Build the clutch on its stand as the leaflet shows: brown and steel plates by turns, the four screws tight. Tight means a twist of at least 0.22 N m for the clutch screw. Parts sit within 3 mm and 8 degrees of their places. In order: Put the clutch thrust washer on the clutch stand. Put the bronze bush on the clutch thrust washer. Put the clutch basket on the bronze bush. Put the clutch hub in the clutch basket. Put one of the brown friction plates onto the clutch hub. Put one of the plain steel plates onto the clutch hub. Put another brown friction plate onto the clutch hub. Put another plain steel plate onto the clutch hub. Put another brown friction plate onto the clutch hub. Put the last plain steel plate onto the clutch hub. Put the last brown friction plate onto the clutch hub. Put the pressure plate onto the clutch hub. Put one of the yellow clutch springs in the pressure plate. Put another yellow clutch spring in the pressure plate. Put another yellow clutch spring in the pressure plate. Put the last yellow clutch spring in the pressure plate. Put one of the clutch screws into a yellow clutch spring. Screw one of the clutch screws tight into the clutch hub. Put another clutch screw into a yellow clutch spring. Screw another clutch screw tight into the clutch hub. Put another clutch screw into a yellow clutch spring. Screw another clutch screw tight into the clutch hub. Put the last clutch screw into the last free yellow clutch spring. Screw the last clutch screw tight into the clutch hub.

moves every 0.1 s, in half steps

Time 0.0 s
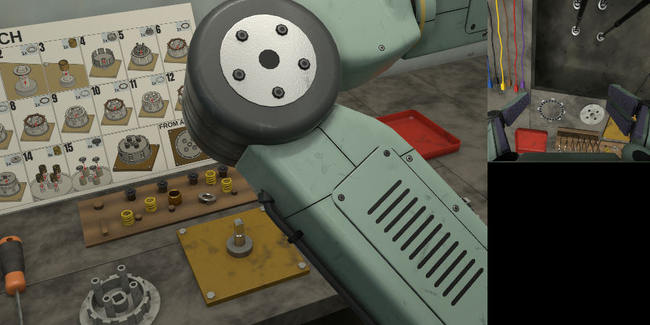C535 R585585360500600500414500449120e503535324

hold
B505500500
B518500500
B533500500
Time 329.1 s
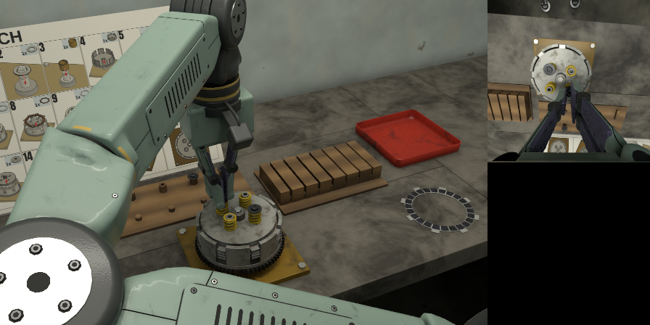C535 R491604386500600501406501466006e468561300

R500502500499588502500
R500502500500568500500
R500502500500538500500
hold
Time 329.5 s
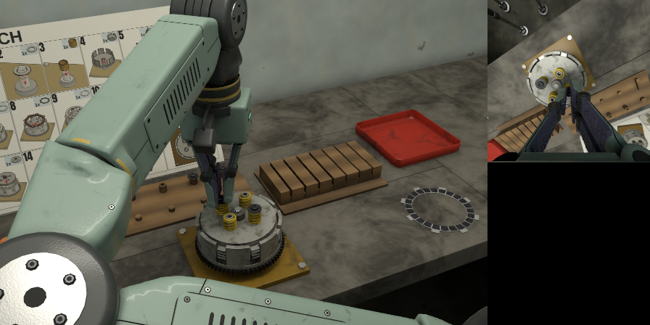C535 R491604386500600501401500516006e467566301

hold
R500500500500498500509
R500498500
R500496500
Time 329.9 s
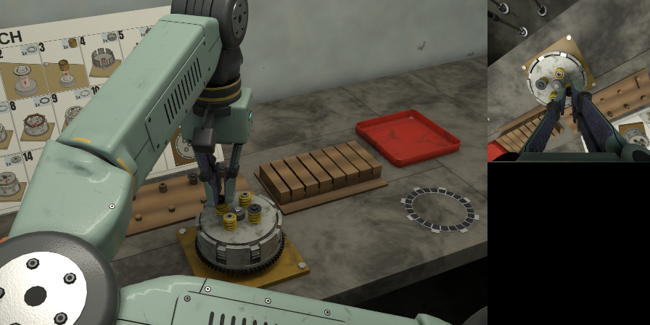C535 R491604386500600501401500516013e467565301

R498496499500496500500
R499496502500476500500
R499498502500450500500
R499500502500422500500e509470492
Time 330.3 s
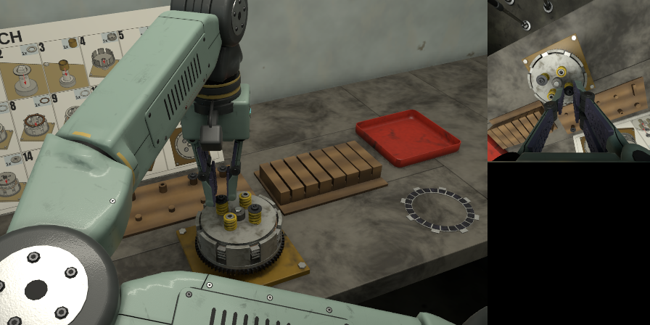C535 R491603386500600501400500498016e468564301

R500500500501402498500
R500498500501394498500
R499498502500394500500
R500500500500394500500
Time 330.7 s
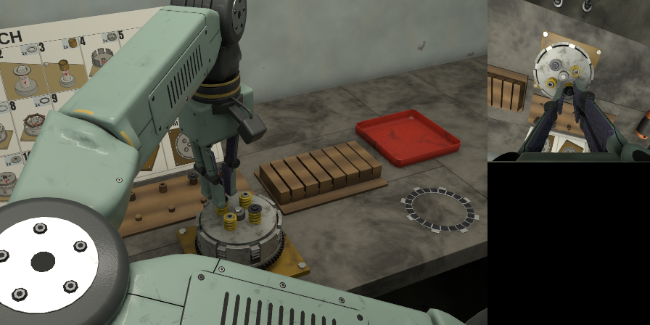C535 R491603386500600500428500430015e470556299

R500500500500392500500e508476494
R500500500501394498500e505490497
R497502501501392498500e505490497
R498500499500392500500e501500498
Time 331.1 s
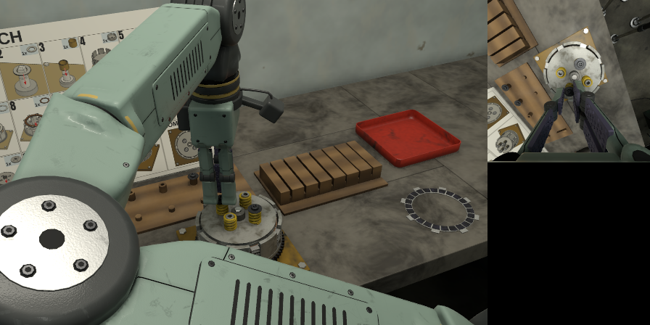C535 R491603386500600500501500400015e472552298

R501498498500392500500e501498498
R501500498501394498500e498504499
R500500500500392500500e499500497
R500500500500394500500e497506501
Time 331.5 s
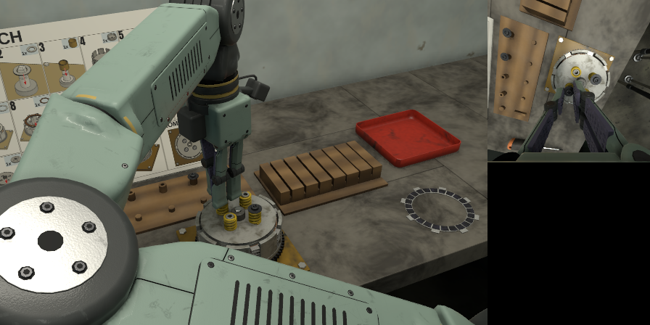C535 R491603386500600500572500431015e472552298

R500500500500392500500
R500500500500392500500e501500498
R501500498500392500500e501498498
R500502500501392498500e496508501
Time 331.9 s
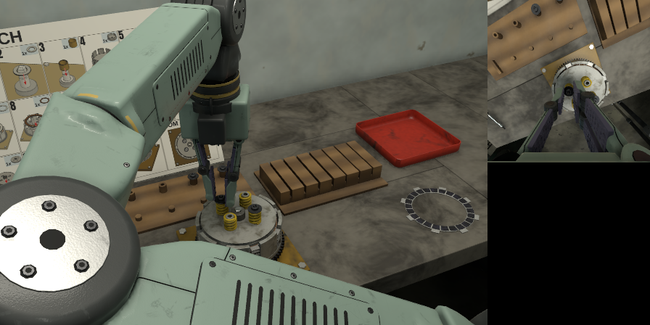C535 R491603386500600500600500503015e472552298

R500500500500392500500e501498498
R500500500500392500500e497506501
R501498498500392500500e501498498
R501500498501392498500e498506499
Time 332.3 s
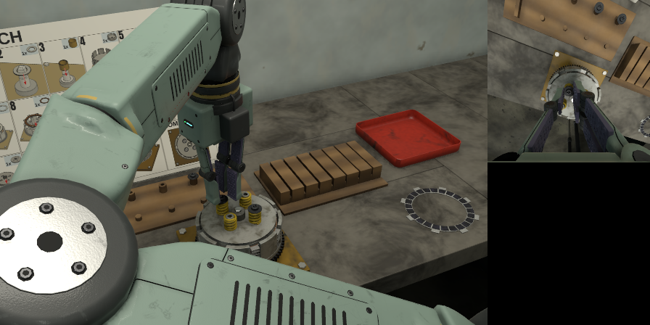C535 R491603386500600501567500575015e472552298

R499500497500394500500e501498498
R500500500500394500500e497506501
R500500500500394500500e502498501
R500502500501412498500
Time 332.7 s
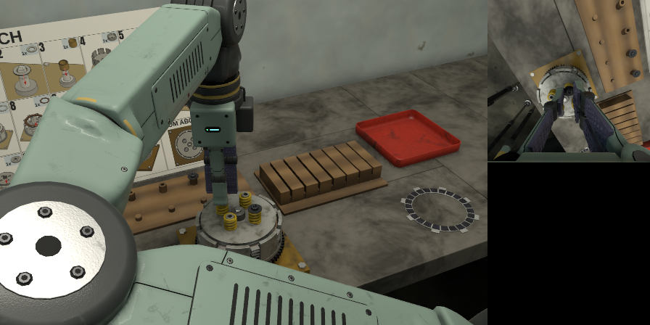C535 R491603386500600501494499600015e472553297

R500500500500434500500e497506503
R500500500500464500500
R502506501500488500491
R500506500
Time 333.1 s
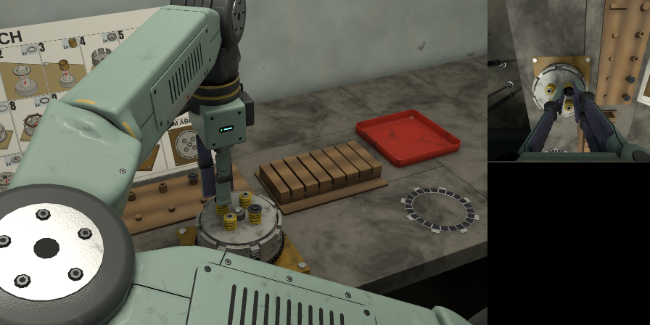C535 R491604386500600501464499593015e471553298

R500504500
hold
hold
hold
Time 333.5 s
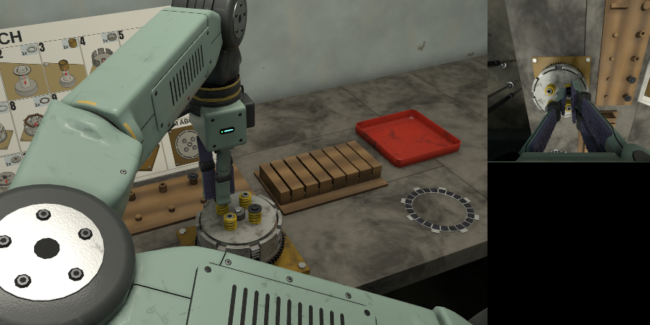C535 R491604385500600501465499593007e471553298

hold
hold
R500502500500524500500e494518504
R500502500500552500500
R500502500498578499500
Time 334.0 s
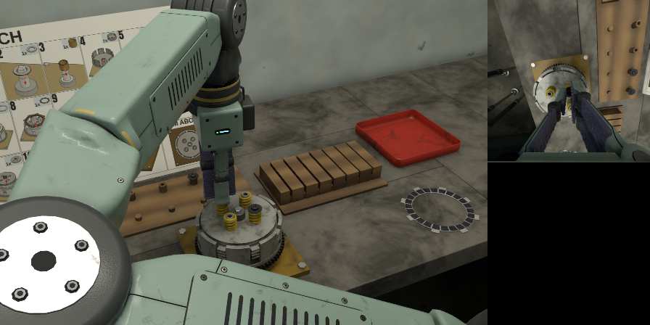C535 R491604385500600501482499598007e470556298

R500502500498596499500
R500502500500606500500
R500502500500608500500e497508501
R499502502500608500500
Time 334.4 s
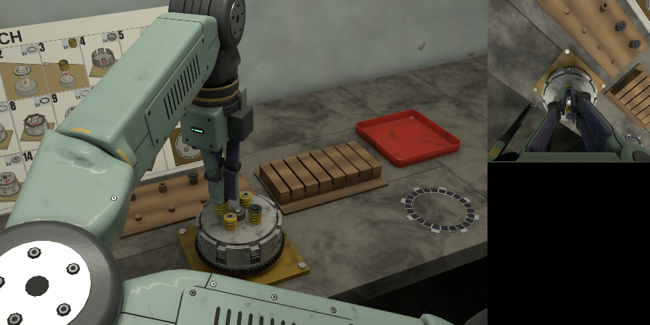C535 R491604386500600501553499584007e469561299

R499502502500610500500e503492499
R500502500500608500500
R500502500499606502500e497508503
R502502501500606500500e500498500
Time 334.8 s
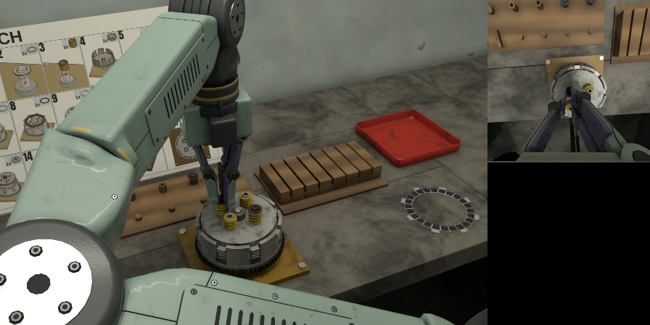C535 R491604386500600500598500520007e468562300

R502502501500610500500
R502502501500606500500e502496501
R502502501500608500500e502496501
R502502501500608500500e503496499
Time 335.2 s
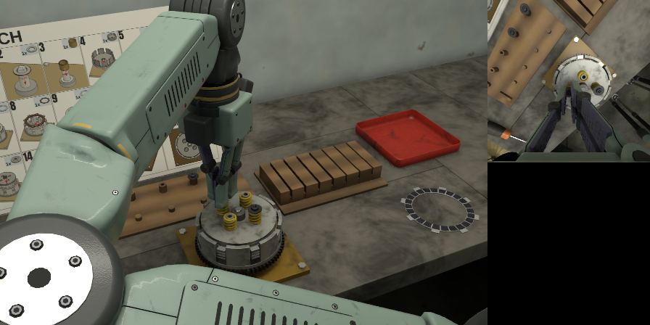C535 R491604386500600500582500443007e469561300

R502502501500606500500e500500500
R503502499500608500500
R503502499500606500500e500500500
R500502500500610500500e500498500
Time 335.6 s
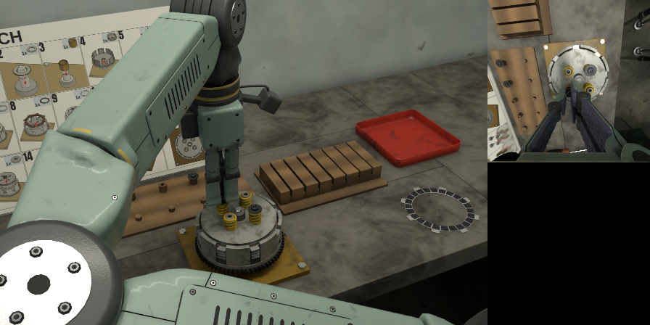C535 R491604386500600501518501402007e469562300

R500500500500610500500e500494500
R502500501500606500500e500498500
R503500499500608500500e500502500
R501500498499608502500e503496499
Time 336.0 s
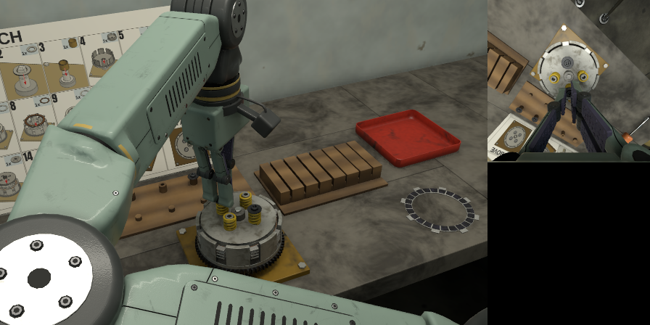C535 R491604386500600500442500419008e469561300

R500502500500604500500
R500502500500580500500
R500502500500552500500e497512503
R501500498500538500500
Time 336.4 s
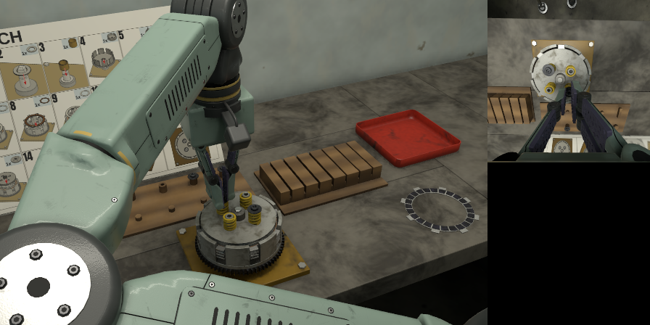C535 R491604386500600500406500465007e468563301

R501500498500536500500
R501500498500536500500
R501502498500538500500
R501502498500546500500
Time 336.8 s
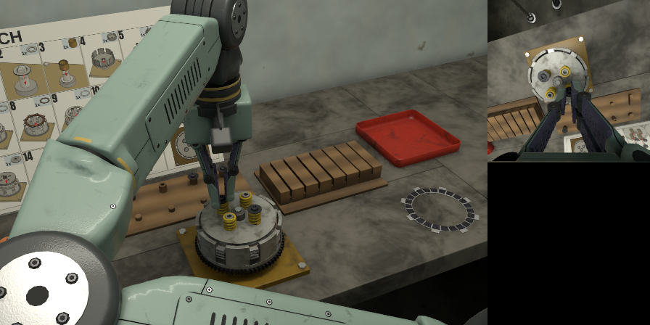C535 R491604386500600501400500492007e467566301

R501502498500550500500
R501502498498534499500
hold
hold
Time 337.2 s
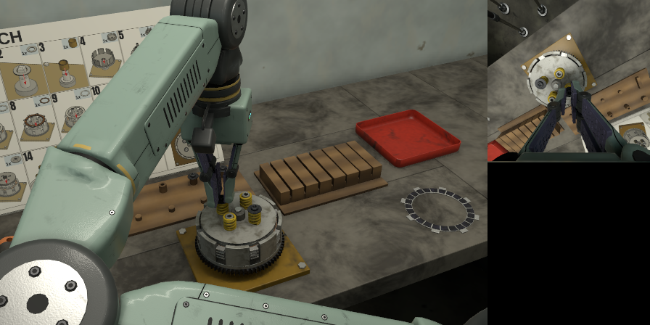C535 R491604386500600500401500516007e467568302

R500500500500500500508
R500498500
R500496500500498500500
R500494500500494500500e503486497
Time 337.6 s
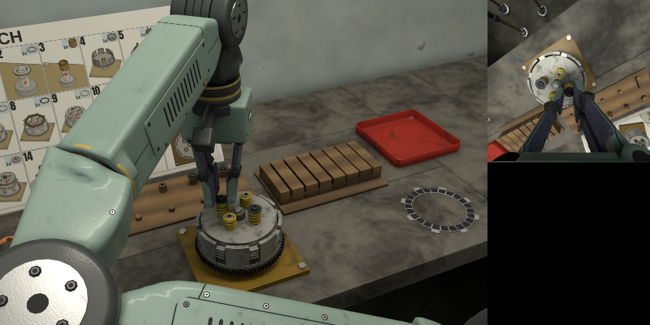C535 R491604386500600500401500516016e467568302

R500496500500474500500e509458486
R498500499500450500500e511450485
R498500499500424500500
R499502502500404500500
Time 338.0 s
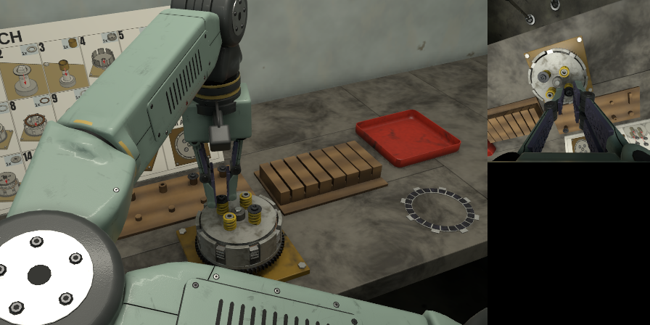C535 R491603386500600500402500481016e469559300

R499500502500394500500e508478494
R500500500501390498500
R498498499501392498500
R500498500500392500500e511472493
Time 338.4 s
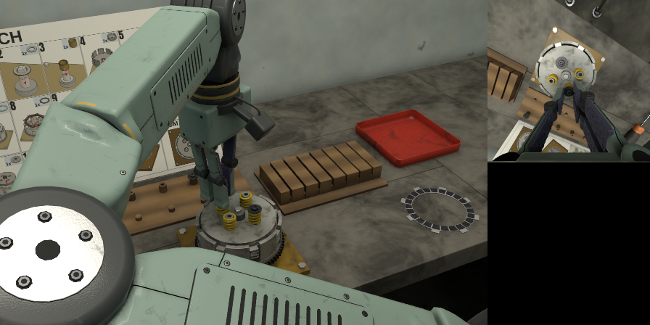C535 R491603386500600500445500417016e471553298

R500500500500394500500e501496498
R500500500500392500500e498504499
R500500500500392500500e503494499
R500500500500392500500e500498500
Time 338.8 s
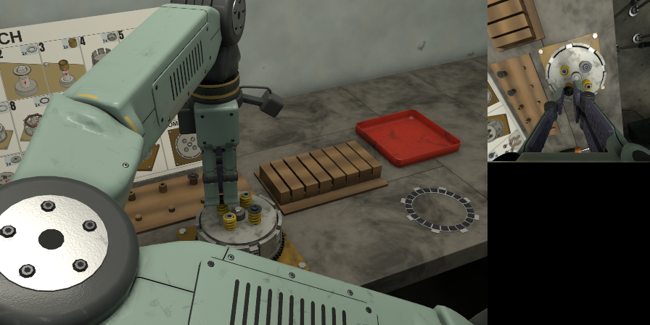C535 R491603386500600500521500402016e472552298

R500500500501394498500e501500498
R500500500501394498500e498506499
R500500500500394500500e500500500
R500500500500394500500e497504501
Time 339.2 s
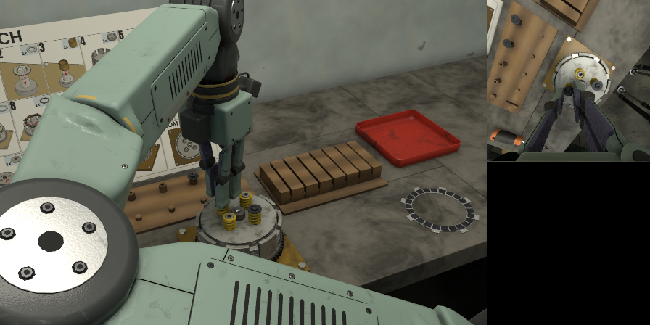C535 R491603386500600500584500446016e472552298

R500500500500392500500e500500500
R500500500500394500500e497504501
R500500500500392500500
R500500500500394500500e501500498
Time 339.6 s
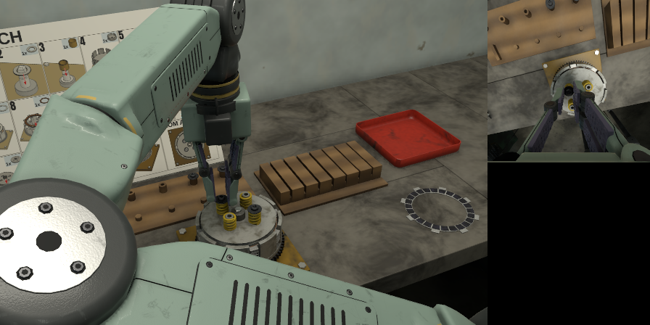C535 R491603386500600501597500523016e472552298

R499500497500392500500e501500498
R501500498501390498500e498508499
R501498498500392500500e503496499
R500500500500394500500e497506503
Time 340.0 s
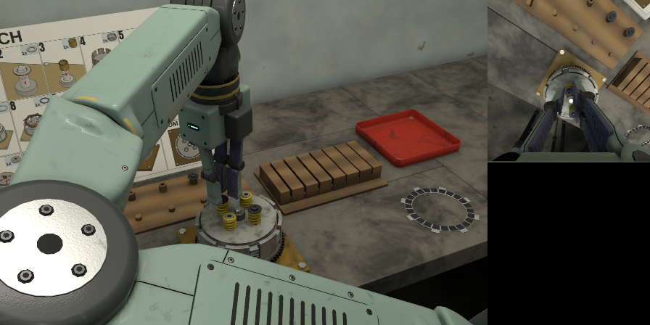C535 R491603386500600501551499586016e472552297

R500500500500394500500e500498500
R500502500501396498500e502498501
R500500500500412500500e499504502
R500500500500434500500
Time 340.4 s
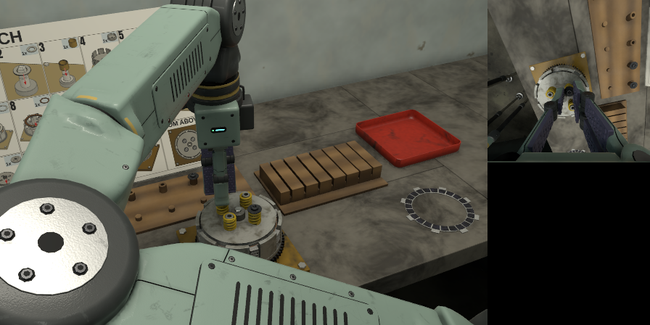C535 R491603386500600501480499598016e472553298

R500502500500464500500
R500504500500488500491
R502506501
hold
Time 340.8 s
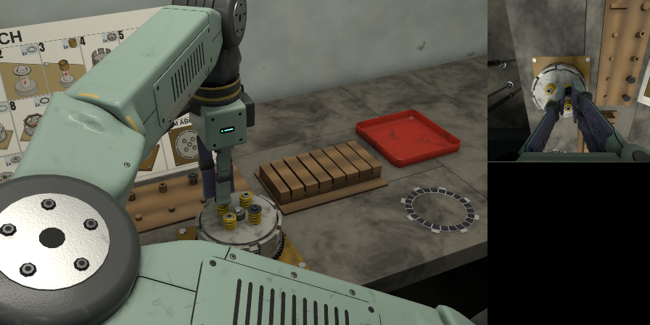C535 R491604386500600501464499593009e472552297

R500504500
hold
hold
hold
hold
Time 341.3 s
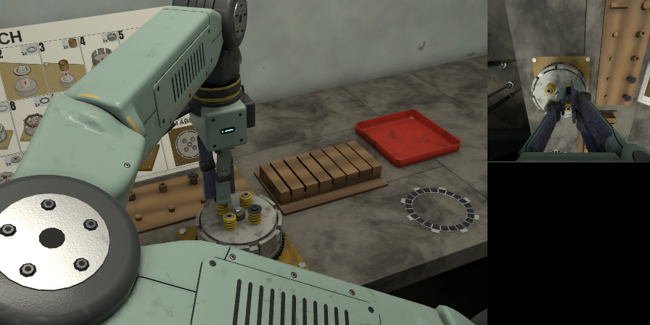C535 R491604386500600501464499593007e472552297

R500500500500500500508
R500498500500500500517
R500496500
R500496500500496500500
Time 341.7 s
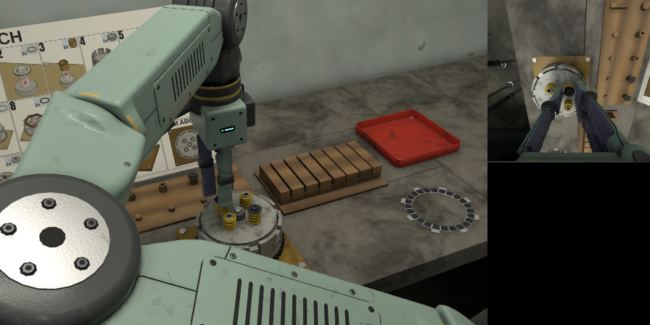C535 R491604386500600501464499593025e472552297

R500498500500478500500
R498500499501454498500e497506501
R498502499501428498500e496510501
R500502500500412500500
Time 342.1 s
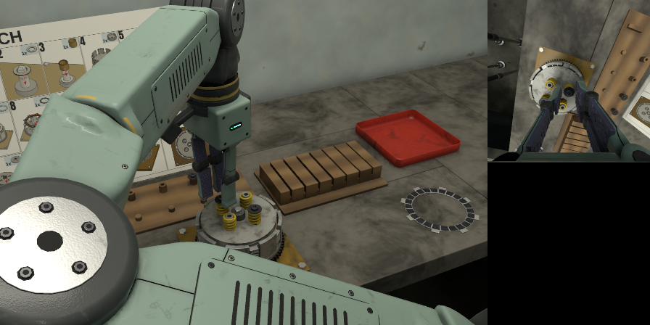C535 R491604386500600501430500572024e472552297

R502500501498418499500
R502498501500438500500e509480497
R498500499500466500500
hold
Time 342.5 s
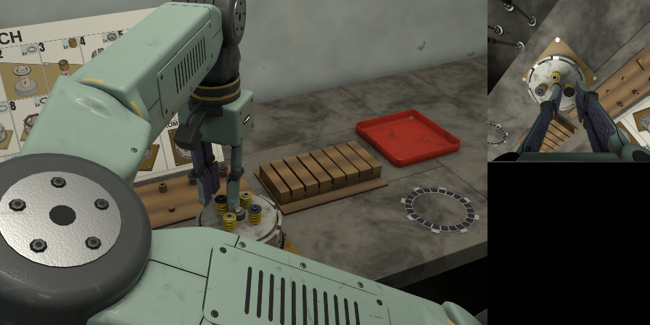C535 R491604386500600500409500541024e474548297

hold
hold
R500502500500504500500
R500504500500510500500
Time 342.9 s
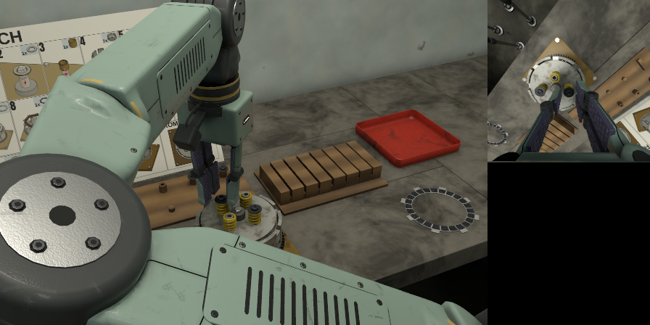C535 R491604385500600500409500542024e474548297

R500504500500510500500
R500504500
R500504500
R500506500
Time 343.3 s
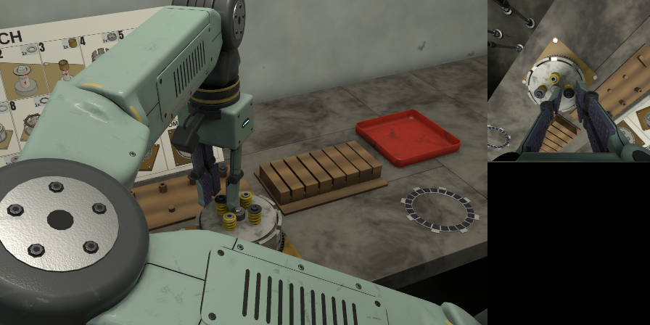C535 R491605386500600500411500545024e473549297

R500506500
hold
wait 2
R500500500500500500475
hold
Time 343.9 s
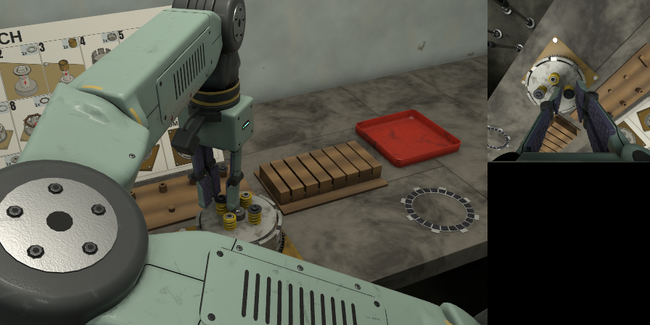C535 R491605386500600500411500545024e473549297

hold
hold
hold
hold
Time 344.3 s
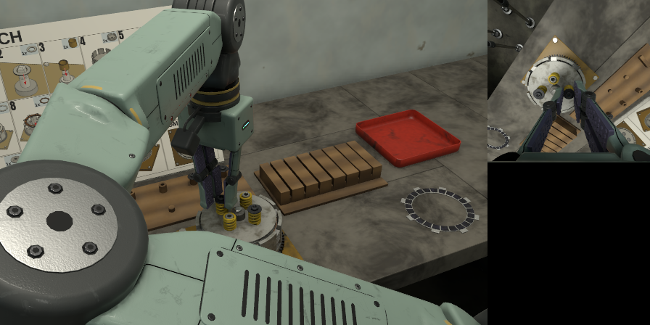C535 R491605386500600500411500545018e473549297

hold
hold
hold
hold
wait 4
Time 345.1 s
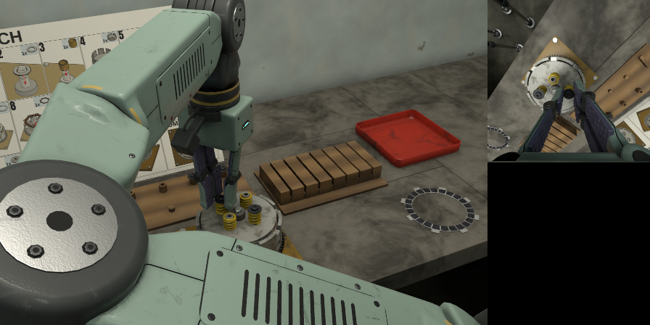C535 R491605386500600500411500545017e473549297

R500500500500508500500
R500500500500516500500
R500500500500520500500
R501500498500520500500
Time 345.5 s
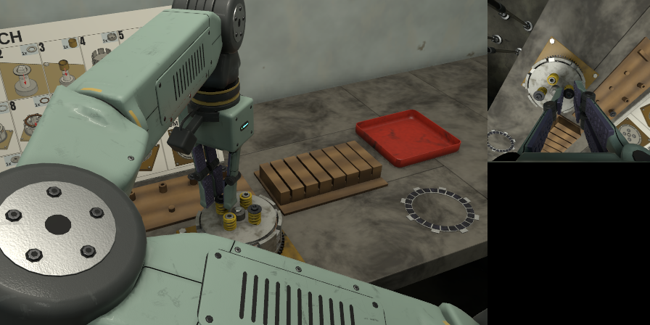C535 R491605386500600500415500553017e473550297

R501500498500520500500
R501500498500518500500
R501500498500514500500
R501500498500510500500
